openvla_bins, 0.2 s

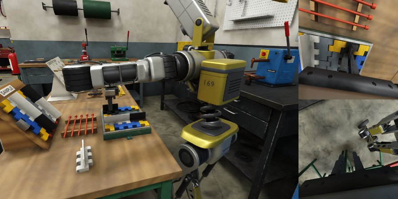R 247 -119 1110, -2 94 34, 23 34 -91, 28. L -206 42 867, -6 90 43, -30 -43 85, 4. Base. Camera 412, 2 -94 -34

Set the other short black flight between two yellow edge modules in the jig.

128 128 128 128 128 128 64 128 128 129 126 128 127 1 128 128 128
